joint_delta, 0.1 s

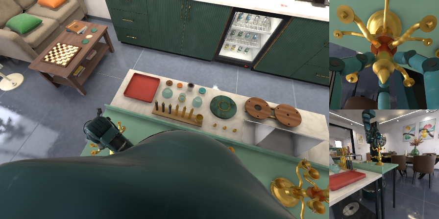R joints -69 5 121 9 -87 170, 198 345 1036, 0 0 -100, -15 -99 0, 33, tips 0 -26 152, 22 13 152, -20 12 152. Torso joints 844. Base. Camera 91 18 1719, 44 13 -89, 28 -96 0

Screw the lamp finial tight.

R500500500500500500508t500496500i503501500m496503500 B500500500
